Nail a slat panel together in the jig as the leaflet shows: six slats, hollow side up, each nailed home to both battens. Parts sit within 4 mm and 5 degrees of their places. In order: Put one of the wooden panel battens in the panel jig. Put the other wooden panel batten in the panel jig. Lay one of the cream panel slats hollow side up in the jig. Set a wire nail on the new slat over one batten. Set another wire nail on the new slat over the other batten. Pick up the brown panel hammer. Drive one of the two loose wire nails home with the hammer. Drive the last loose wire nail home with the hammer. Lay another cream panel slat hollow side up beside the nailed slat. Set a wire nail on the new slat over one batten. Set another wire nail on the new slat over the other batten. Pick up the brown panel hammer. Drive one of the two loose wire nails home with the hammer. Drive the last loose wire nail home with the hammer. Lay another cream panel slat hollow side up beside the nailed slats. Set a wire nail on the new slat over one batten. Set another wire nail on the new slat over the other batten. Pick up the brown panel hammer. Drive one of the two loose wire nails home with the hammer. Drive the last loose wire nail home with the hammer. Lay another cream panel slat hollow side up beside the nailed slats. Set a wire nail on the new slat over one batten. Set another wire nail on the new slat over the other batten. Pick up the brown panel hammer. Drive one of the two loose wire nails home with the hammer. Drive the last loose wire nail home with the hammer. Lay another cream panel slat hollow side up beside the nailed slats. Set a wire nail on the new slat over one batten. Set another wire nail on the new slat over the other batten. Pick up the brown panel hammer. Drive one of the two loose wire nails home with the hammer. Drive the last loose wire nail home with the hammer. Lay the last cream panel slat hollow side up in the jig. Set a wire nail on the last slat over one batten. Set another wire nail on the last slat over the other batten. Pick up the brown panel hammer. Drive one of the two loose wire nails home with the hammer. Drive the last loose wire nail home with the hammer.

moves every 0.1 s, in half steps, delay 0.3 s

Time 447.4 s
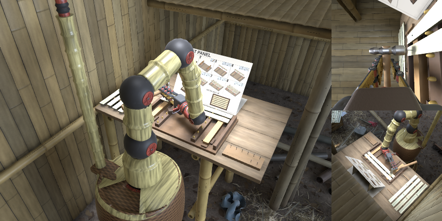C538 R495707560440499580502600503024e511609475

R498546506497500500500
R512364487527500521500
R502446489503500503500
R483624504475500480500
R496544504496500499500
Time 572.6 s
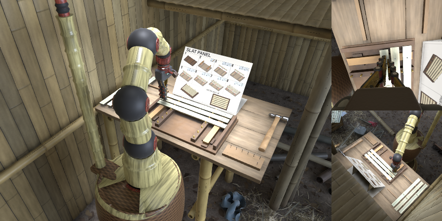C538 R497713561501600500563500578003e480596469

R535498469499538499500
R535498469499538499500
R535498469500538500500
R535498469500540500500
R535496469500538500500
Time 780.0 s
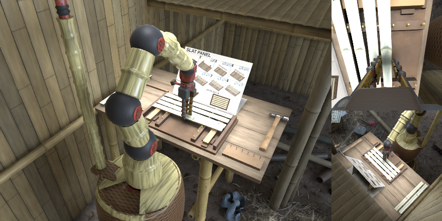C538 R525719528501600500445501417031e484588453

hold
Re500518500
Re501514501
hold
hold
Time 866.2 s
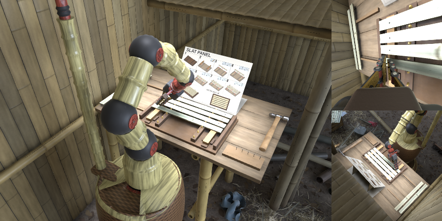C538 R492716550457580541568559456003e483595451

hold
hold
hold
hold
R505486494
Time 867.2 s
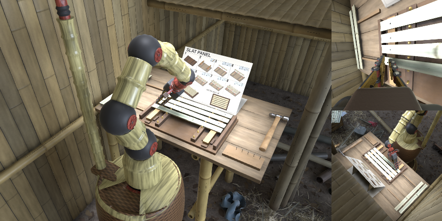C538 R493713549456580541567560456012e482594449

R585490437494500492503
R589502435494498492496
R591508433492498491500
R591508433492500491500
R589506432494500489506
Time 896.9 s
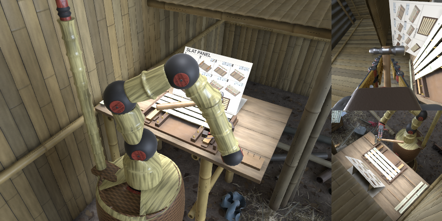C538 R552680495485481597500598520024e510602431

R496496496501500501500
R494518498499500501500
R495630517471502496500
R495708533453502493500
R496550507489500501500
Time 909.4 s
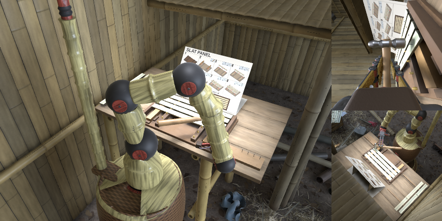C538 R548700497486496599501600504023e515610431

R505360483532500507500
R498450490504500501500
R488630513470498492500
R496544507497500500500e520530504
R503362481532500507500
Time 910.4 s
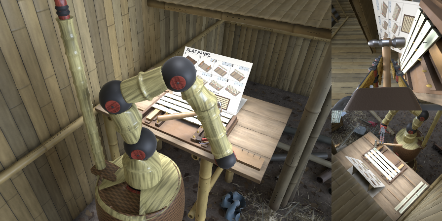C538 R546701497485500599503600501022e509605431

R488630513468498493500
R498542506497498500500e519528503
R503362481533500505500
R495450490506500500500
R488630514470500492500
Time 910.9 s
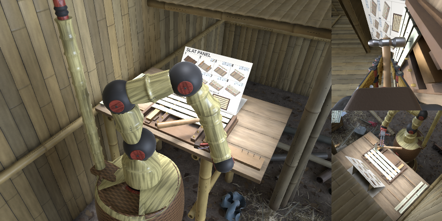C538 R545710498485504599503600497023e515609431

R498542506497500500500
R503360481530500505500
R498448490503500500500
R488628514470500492500
R496540507497500500500
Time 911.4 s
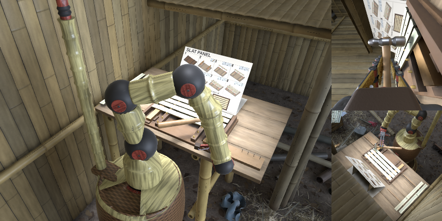C538 R547702497486496599501600504023e516612431

R503336479537500506500
R497314470534498504500e427434495
R488414484
hold
R504496501504500501500
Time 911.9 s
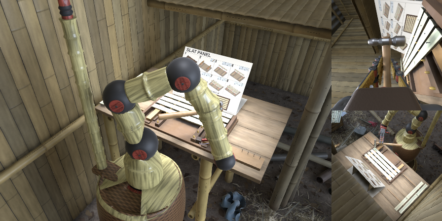C538 R546688495486488598501599512022e510606431

hold
hold
hold
hold
hold
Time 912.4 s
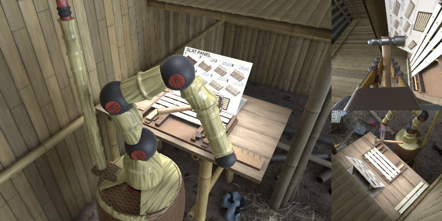C538 R546684495485483598500599517022e507603431

R513498503496496496500
R527500505488494492500
R547502510480488490500
R560506510474486487500
R569508513472486486500
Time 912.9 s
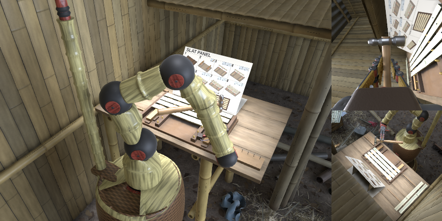C538 R547684495483486598501599514022e507603431

R570508514471486485500
R569508513471484485500
R569506513472484483500
R570506511472486483500
R569506513471486485500
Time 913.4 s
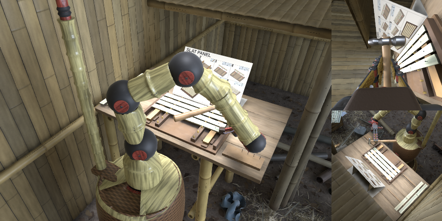C538 R565687498469513594512599490022e514602433

R569508513471486485500
R569508513472486483500
R572506513472484483500
R570506511472484483500
R569508513472484483500
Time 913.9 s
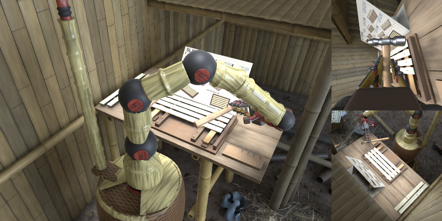C538 R584691502459542581528590468022e524603437

R569508513472486483500
R567510514471486485500
R566512516472484483500
R563518516473484482500
R562520517476486479500
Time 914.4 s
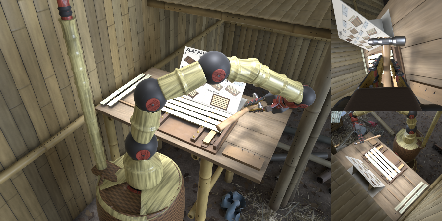C538 R601694505455565562544576452022e537607445

R558522519477488475500
R555524519477490472500
R554526521478490470500
R552530522480488472500
R552532522480488472500
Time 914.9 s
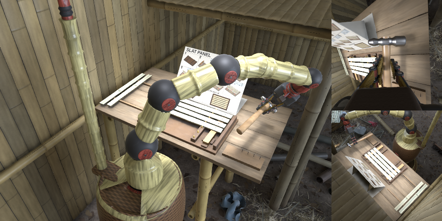C538 R621701510463586535563551442022e548615455

R551536524478490470500
R551534524480490469500
R548534521478488470500
R541542517483490474500
R534554516486492480500
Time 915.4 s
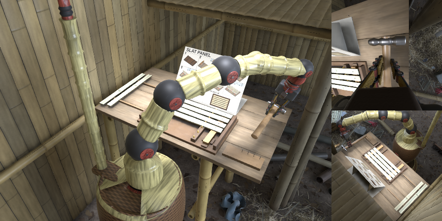C538 R634709516481597515577525441022e551621465

R519560509492494488500
R504558501
R496542496
R494526495
R497506497
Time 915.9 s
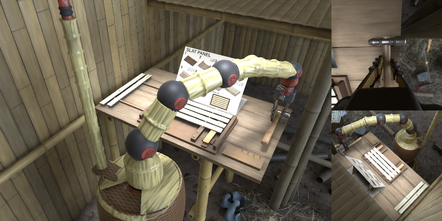C538 R645725521499600500584500446022e554630474

R496500499
hold
hold
R496502499499500501520
hold
hold
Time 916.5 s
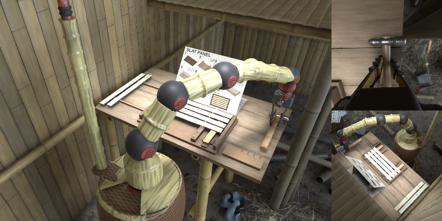C538 R645730521501600501584500446022e554632474

hold
hold
hold
hold
R499496499
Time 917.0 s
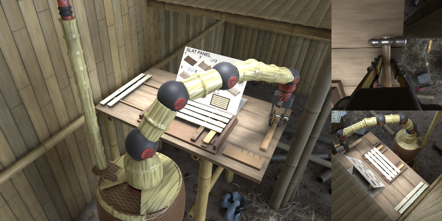C538 R645731521500600500584500446032e554632474

hold
hold
R499482499
R499464501
R505446510500502500500
R510440519500504500500
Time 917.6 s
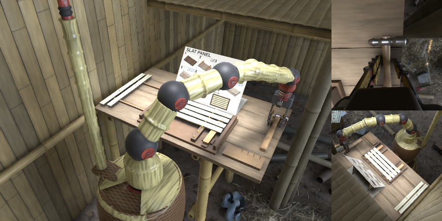C538 R645731521500600500584500446042e554632474

R513452522500504500500
R510470519
R505484512500502500500
hold
hold
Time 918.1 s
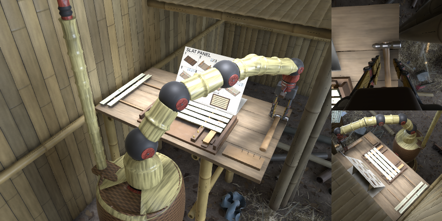C538 R647719525500600500583500444042e555631476

hold
hold
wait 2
R500512500500498500500
R504528501500496500500
R503540500
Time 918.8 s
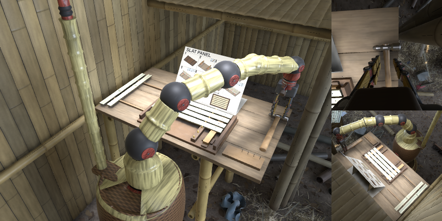C538 R648718526500600500583500444042e556632477

R500540500
R496536499
R496528499
R496514499
R499502499
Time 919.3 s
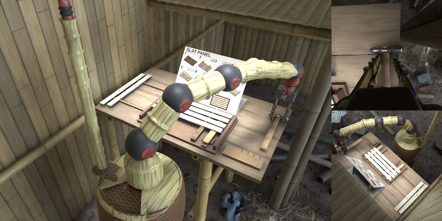C538 R649727526499600500584501445042e558636478

Re502522504
R497496500499500499460
R496496499500500500460
R497496500500500500460
hold
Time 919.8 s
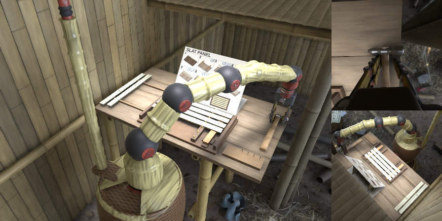C538 R649730526500600500584500445042e558638478

R497496500501500499460
hold
hold
hold
hold
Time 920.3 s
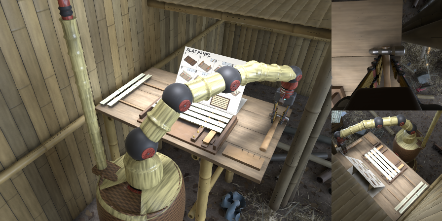C538 R649731526500600500584500445025e558638478

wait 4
R497494497
R497492497
hold
hold
R496470499
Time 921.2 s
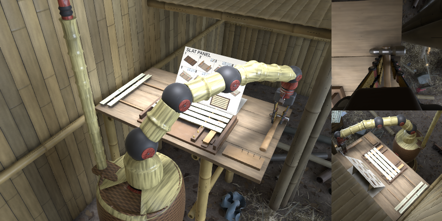C538 R649731526500600500584500445024e558638478

R494446498
R487420494503500503500
R472410486508504509500
R456422477514508518500
R443438468520510526500
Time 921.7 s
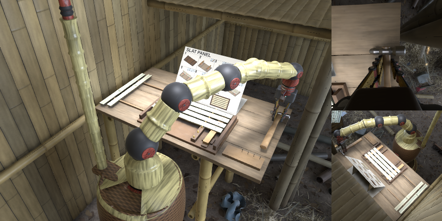C538 R649724526500600501584500445024e557635477

R434452463522510530500
R432452462523510531500
R430452465523510531500
R430454465523512531500
R430456465523512531500
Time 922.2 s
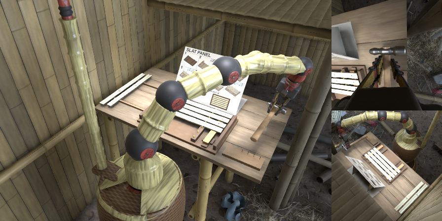C538 R636708519482597517577524441024e553623468

R428458466525512530500
R427464471524512527500
R427466473527512524500
R430470476530514521500
R433474479531514519500
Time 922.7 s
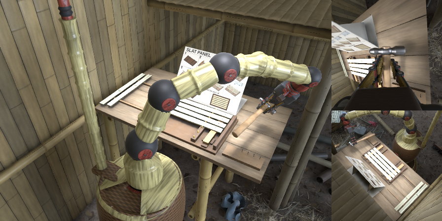C538 R618698510461583540560555442024e548614455

R431478482531516516500
R430480483531516516500
R428480485531516516500
R431480484532516518500
R431482484534516516500
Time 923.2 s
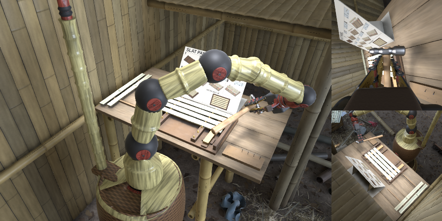C538 R602693505457565563544576452024e537606444

R431482484532516515500
R428482485531516516500
R428482485531514516500
R431482484532514515500
R431482484532516515500
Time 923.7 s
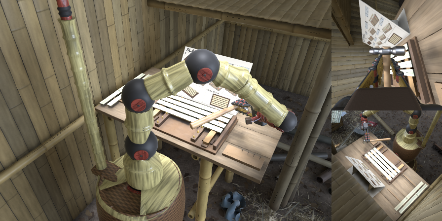C538 R584689501461537584526592471024e526602437

R431482484532516515500
R430482483532516515500
R431482484532514515500
R435484486531514514500
R448486489525510511500
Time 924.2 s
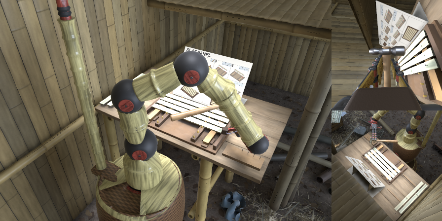C538 R566686497473507596510599496024e517601432

R463490491516506509500
R481492494507502504500
Re480516501
Re480516504
hold
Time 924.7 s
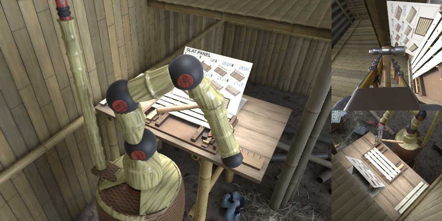C538 R552683494485482597500598519024e514603430

hold
R497496500501500501500
hold
hold
hold
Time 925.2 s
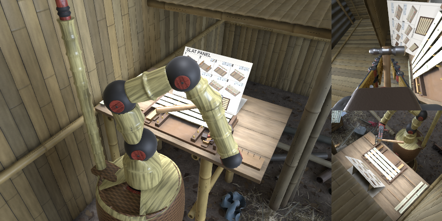C538 R552683494485481597500598519024e512604430

hold
R497496500
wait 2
R497500503501500499500
R499526507496500499500
R499636523470502495500
R498712533450502493500
R496552507487500499500e507518501
R499358477529500504500e442458497
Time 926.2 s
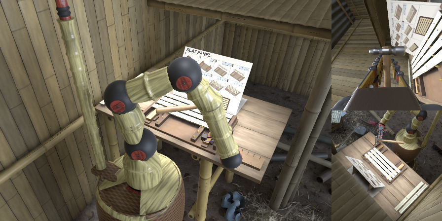C538 R552685495485481597500598519024e513606431

R495448490503502500500e471474496
R490630518468500493500
R499544507497500503500
R504360480532500507500
R496448489503500500500
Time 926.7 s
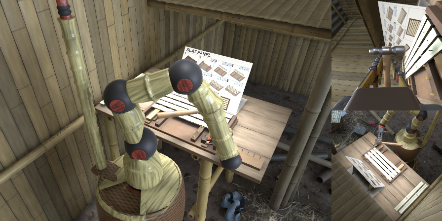C538 R551695496486493599503600507024e514608431

R487626515468498493500
R498540506497500500500e519528503
R504360480532500507500
R496448489503500500500
R488628516470500495500
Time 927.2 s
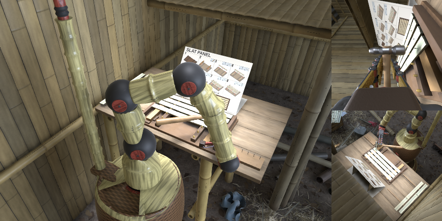C538 R550708498485500599504600501023e520613431

R499542507499500501500
R504360480532500507500
R496448489503500500500
R485626517468500493500
R496540507497500500500e514528505
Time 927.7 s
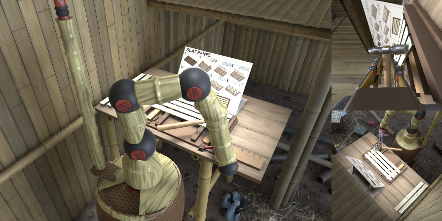C538 R551708498485495599502600505024e521615431

R504360480532500507500
R496448489503500500500
R488626516468500493500
R499540507497500500500
R504360480532500507500
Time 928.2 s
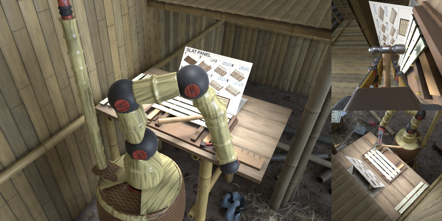C538 R552697497486490598500599511023e515609431

R496450489503500500500
R487628515468500493500
R498540506497500500500
R504358480533500505500e454462497
R498448490503500500500
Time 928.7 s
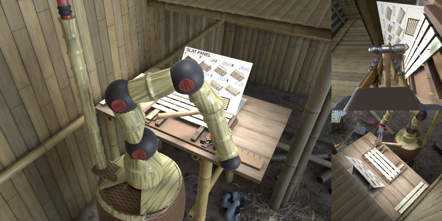C538 R551697496486493599502600507023e515608431

R488626516468498493500
R498540506496500502500
R504360480532500507500
R498448490503502500500
R488628516470500492500
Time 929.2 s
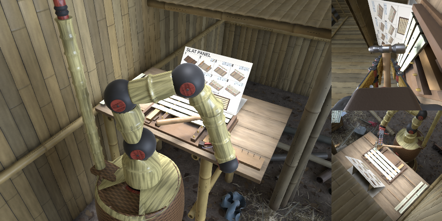C538 R549708498485499599503600501023e519613431

R498540506497500500500
R503360479532500507500e452460497
R496448489500500500500e469470496
R487626515467498492500
R499538507497500500500
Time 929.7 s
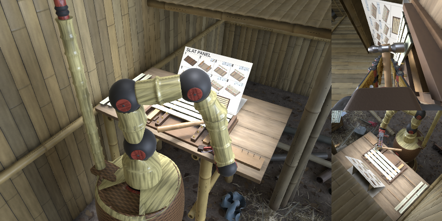C538 R549711498485498599504600502024e521615431

R504336477537500506500
R498316469534500506500
R489414482
R497484497
hold
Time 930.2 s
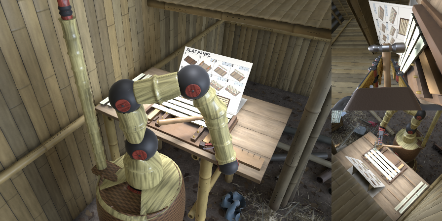C538 R551696496486488598500599512023e516609431

hold
R496492496501500499500
hold
hold
R497496500
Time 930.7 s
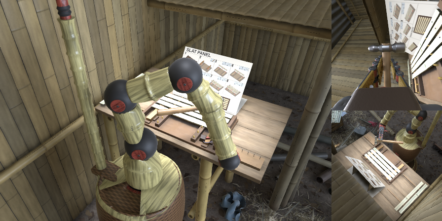C538 R550686494485480597499598520023e513606430

hold
R496496502
R495494503497500500500e487496502
R494516510489500498500e487498502
R494628524463500494500
R495708530448500492500
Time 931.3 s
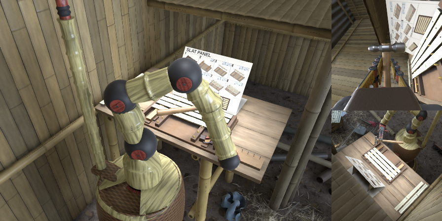C538 R550685494485480597500598520023e513606430

R499550504489500501500
R500358479530502505500
R496450489503502500500
R490630515468500493500
R499542507497498500500e520526502
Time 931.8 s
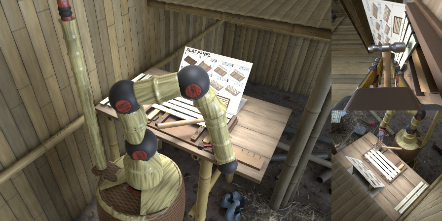C538 R550702498485496599501600505023e519613431

R505360483533500505500e450466499
R498448490503500500500
R488628514468500493500
R498542506496500502500
R503360481532500507500
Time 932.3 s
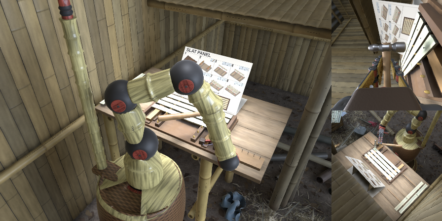C538 R550693496485492599502600509023e513608431

R498448490503500500500
R487628515470500492500
R496540507499500501500
R503358481532500507500
R499448489501500501500
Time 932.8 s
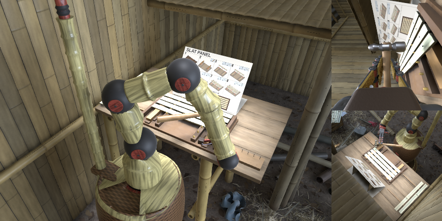C538 R548703497485500599504600501023e512606431

R488628514468498493500
R498540506497500500500e517532505
R503360481533500505500
R495450490503500500500
R487628515468500493500
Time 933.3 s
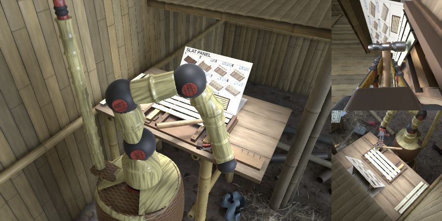C538 R548711499484502599504600498024e518611431

R498540506497500500500
R506360481533500505500
R498450490503500500500
R488628514468500493500
R496540507497500500500
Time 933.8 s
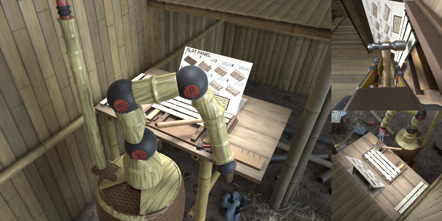C538 R549703498486496599502600505023e518613431

R503358481533500505500e452462497
R498448490503500500500
R487628512468500493500
R498542506497500500500
R504336480537500506500
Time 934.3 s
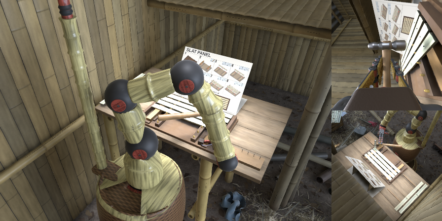C538 R549694496485491599501600509023e513608431

R498312472536498505500
R488412484
hold
hold
hold
